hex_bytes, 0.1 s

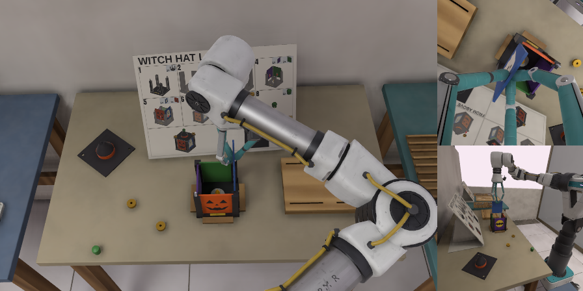R -5 838 523, 1 100 -3, -100 1 -5, 0, tips 0 -8 199, 4 4 198, -4 3 199. Base. Camera 1048, -4 83 55, 100 4 0

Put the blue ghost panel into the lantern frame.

8037FF819800800800DD3800800800800800800800800800800800800
